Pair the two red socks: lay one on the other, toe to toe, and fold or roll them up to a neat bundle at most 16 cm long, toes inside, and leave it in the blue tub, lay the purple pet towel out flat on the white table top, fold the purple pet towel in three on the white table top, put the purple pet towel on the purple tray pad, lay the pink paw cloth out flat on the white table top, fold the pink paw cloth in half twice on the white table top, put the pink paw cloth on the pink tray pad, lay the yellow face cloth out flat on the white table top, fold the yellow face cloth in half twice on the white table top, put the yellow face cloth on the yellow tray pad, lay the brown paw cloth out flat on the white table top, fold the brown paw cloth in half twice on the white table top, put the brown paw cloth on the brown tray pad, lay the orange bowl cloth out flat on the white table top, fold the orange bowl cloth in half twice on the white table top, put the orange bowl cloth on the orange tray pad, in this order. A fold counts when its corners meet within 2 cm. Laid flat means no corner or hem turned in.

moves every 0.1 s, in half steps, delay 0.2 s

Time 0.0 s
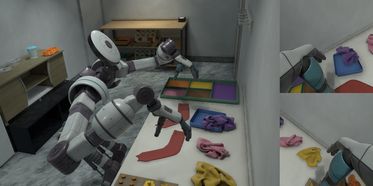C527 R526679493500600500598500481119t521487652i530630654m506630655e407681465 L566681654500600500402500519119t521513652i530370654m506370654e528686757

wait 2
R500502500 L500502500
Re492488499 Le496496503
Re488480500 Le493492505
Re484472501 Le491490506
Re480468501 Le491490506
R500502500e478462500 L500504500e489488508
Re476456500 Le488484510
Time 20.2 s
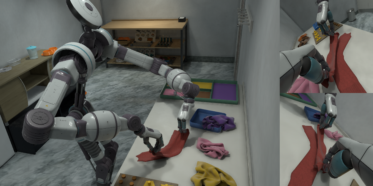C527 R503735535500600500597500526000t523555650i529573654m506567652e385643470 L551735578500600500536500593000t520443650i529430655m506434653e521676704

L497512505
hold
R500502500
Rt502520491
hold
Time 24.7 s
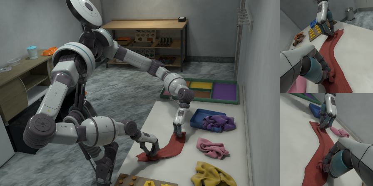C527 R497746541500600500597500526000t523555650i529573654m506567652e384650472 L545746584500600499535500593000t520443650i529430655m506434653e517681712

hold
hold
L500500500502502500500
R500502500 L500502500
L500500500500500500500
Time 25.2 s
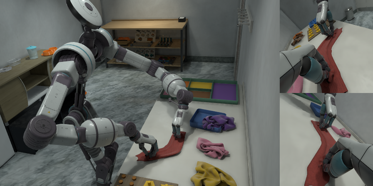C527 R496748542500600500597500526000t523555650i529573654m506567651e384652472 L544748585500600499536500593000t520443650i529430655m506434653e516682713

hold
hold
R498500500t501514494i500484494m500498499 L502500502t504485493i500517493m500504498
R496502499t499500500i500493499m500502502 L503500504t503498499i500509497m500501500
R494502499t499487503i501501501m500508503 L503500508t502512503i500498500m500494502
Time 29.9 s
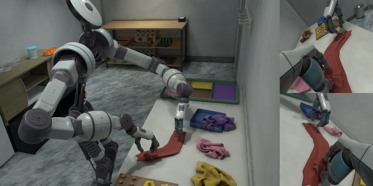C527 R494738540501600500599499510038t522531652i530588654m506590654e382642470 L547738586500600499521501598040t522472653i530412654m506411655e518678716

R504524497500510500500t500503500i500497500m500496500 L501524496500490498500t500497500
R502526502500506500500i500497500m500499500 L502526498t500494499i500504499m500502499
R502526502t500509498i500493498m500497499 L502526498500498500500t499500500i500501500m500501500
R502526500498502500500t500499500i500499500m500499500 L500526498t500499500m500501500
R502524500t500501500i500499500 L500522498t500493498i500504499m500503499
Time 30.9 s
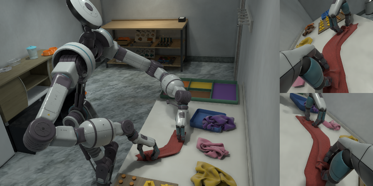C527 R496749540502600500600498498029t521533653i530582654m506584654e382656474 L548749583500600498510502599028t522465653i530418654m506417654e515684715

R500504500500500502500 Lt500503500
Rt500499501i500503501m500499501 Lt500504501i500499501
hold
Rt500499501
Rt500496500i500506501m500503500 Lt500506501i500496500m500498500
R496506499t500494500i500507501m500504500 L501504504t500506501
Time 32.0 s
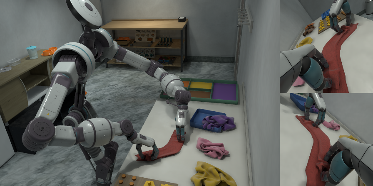C527 R494749540502600500600498498041t521527653i530589655m506589655e381655473 L548749584500600498511501599038t521471653i530412655m506413655e515684715

R492504499t500493500i500508500m500506499 L501504506t500509500i500495500m500496500
R492504499 L501504508t500508500i500495500m500497500
R492504499t501490500i500508500m500507500 Lt500510500i500494500m500496500
R492502499 L501504506i500495500m500497500
R491502497t500487500i500509500 L501504506t500509500i500495499m500496500
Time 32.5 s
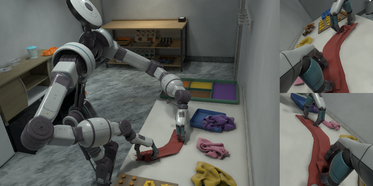C527 R492750540502600500600498498052t522524653i530596654m506596654e380653473 L548749586500600498511502599051t521478653i530406655m506409654e515684717

R491502497t499489500i500506500m500501500e492500501 L501506508t501509500i500495499m500496500
R492502499t499486500i500508500m500503500 Li500495500m500496500
R492502499t499490500i500505500m500502500e489506504 L499504508t500508500i500495500m500496500
R494502499t499488500i500507500m500505500 L501504508t500508501i500496501m500497500
R494502499t499488499i500504500m500507500e489506504 L501504508t499506501i500500501m500498500
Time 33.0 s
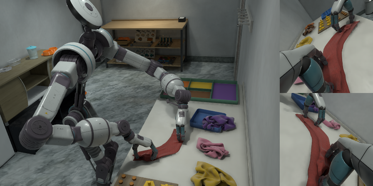C527 R490750540502600500600498498073t522510653i530607654m506601654e378653473 L548749587500600499511501599064t522485653i530399654m506403654e514684718

R496502499t499489499i500501500m500508500 Lt499503500i500500501
R498502500m500505500 Lt499493500i500504500m500502500
Rt499496500i500498500 Lt499484499i500508499m500505499
Rt500505501 Lt500476497i500514498m500508498
Rt500509501 Lt501478497i500512499m500507499
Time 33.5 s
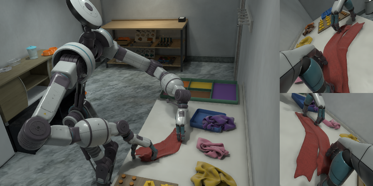C527 R489750540502600500600498498090t521498652i530609654m506608654e377654474 L548749587500600499510501599061t522483653i530401655m506403654e514684718

Lt501489499m500506500
Rt500505500 Lt500500501m500504501
Rm500501501 Lt499504501m500504500
Lt499504501m500503500
Lt499504501i500500501
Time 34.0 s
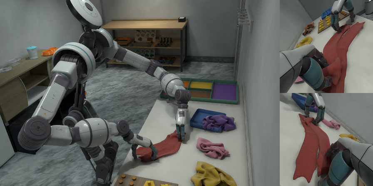C527 R489750540502600500600498498081t521508653i530608654m506609655e377654474 L548749587500600499511501599033t522466652i530413654m506413653e514684718

Li500499501m500501501
Lt500504501m500501501
Rm501500500
Lt500503501m500501500
Lm500501500
hold
Rt500501500i500499500
R500498500500498500500i500498500m500499500 L500502500500502500500t500504501i500499500m500499500
R500492500500496502500 L498500498t500503501i500501500
R500486500500492502500t500504500i500496500m499496500 L497496496500504500500t500506500i500498500m500495500
R502482498500488502500t500506500m499498499 L495492497502506500500t500502500i500502500m500498500
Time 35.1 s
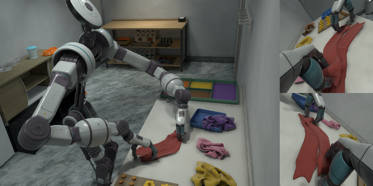C527 R489749540502600500600498499079t521508653i530607654m506608655e377653473 L548749587500600499511501599035t522469653i530411655m506415654e514684718

R502486498500486502500t500501500i500499500m500499500 L495490497502508500500t500505500i500498500m500496500
R501492496500486502500t500502500i500497500m500498500 L495494497502508500500t500502500i500500501m500499500e509488494
R501498496500486502500t500504500i500495500m500494500 L495498497500506500500t500501500i500499500
R501502496500484500500t500506500i500494500m500491500 L497498496500506500500t500499500i500501500
R501502496500484500500t500508500i500493500m500489500 L497500496500506500500m500501500
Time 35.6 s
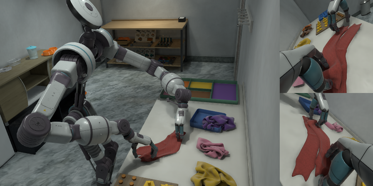C527 R489746539500600500600500510072t521512653i530603654m506605655e379647471 L547748587500600500517500599043t521474653i530411655m506411654e516682717

R499502496500484500500t500509500i500491500m500489500 L500500498500506500500i500501500
R499504496502484500500t500511500i500489500m500489500 L498500498500504500500t500499500i500502500
R500506498502486500500t500510500i500489500m500495500 L497500496500504500500t500494499i500505499m500502499
R500510498500490500500t500509500i500496500m500495500 L495500497500506500500t500498500i500502500m500502500
R500514500t500502500i500496500m500497500 L498500498500506500500i500501500m500501500
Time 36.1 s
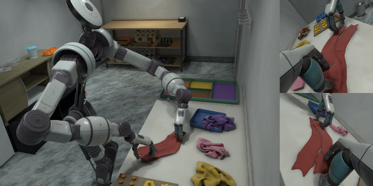C527 R490747538500600500597500524044t522525653i530590654m506589654e380643471 L546747586501600500521500598040t521472653i530413655m506412654e516682715

R500516500t500502500m500497500 L498498500500504500500t501493499i500505499m500502500
R500514500t500504499i500495499 L498500500500504500500t500500501i500502500m500501500
R500510500t500499500i500501500 L498500500t500499500
Rt500499500i500501500 Lt500490498i500507499m500504499
Rt500506499i500497500m500498500 Lt500499500i500500501m500501500
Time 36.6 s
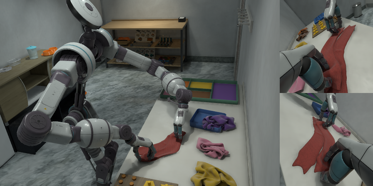C527 R490750538500600500596500527033t522531653i530584654m506585654e380645471 L546747586501600500526500597030t522466653i530418654m506414654e517681715

Rt501513498i500493499m500496499 Lt500497500i500502500
Rt500499500i500502500m500500501 Lt500505501i500496501m500500501
Rt499498501i500501501m500500501 Lt500501501i500499500
R500504500t499499500i500500501m500500501 Lt500501500i500501500m500499500
R502504500t501510498i500494499m500497499 Lt500492498i500507498m500502499
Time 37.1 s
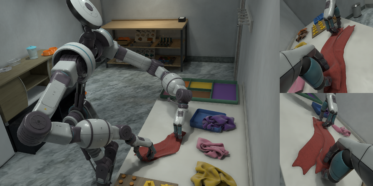C527 R490750538501600500596499527025t522536652i530581653m506582654e380646471 L546747586501600500526500597028t522465653i530419655m506416654e517682715

R504506499t502521494i500487496m500493497 Lt502481495i500514496m500506498
R504506501t503527491i500483494m500491497 Lt500498500i500502500m500504500
R504504501i500486496m500492498 Lt499503502i500498502m500503501
R504500501t501514495i500490497m500495499 Lt499506503i500498502m500502501
R504500499t502515494i500489496m500496499 Lt500500501m500504500
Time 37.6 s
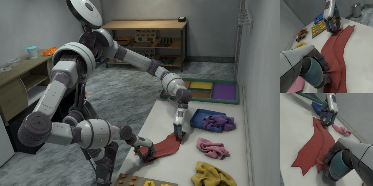C527 R491750538500600500596500527000t523552648i530571651m506574651e380647471 L546747586501600500526500597013t522456651i530426653m506420654e517682715

R504502501t502516494i499488496m500496499 Lt500496500i500504500m500505500
R504502501t502516494i499486496m500495500 Lm500504500
R504502501t502517493i499486495m501495499 Lt500496500i500504500m500504500
R506502501t502518493i500485495 Lt500499500i500501500m500502500
R506504501t502519492i500484494m500495498 Lt501488496i500508497m500504498
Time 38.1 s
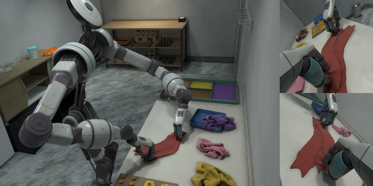C527 R492750539500600500596500527000t522553649i529571653m506569652e381648472 L546747586501600500526500597011t521457653i530427655m506425654e517681715

R504504501 Lt502477491i499516494m500507497
R504502501t502520492i499484494 Lt503471488i499519492m500509496
Ri499484494m501495499
hold
Rt503521491i499483493m501494498 Li500519492m501506498
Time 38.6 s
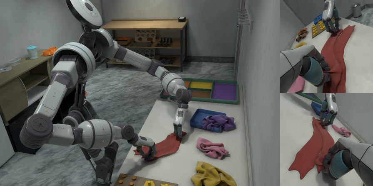C527 R493750539500600500596500527000t522553650i530570653m506568651e381650472 L546747586501600500526500597001t521451652i529430654m506431652e517682715

Ri499482493
Lt504474489i500520492m501507497
R500504498t503522491 Lt504473489
Rm500494498
hold
R500502500t503523490i500481492 L500500500i500521491m500507497
R500494500m500493497 L500494500
R498484500 L500486500t504473488
R498472502 L502476500
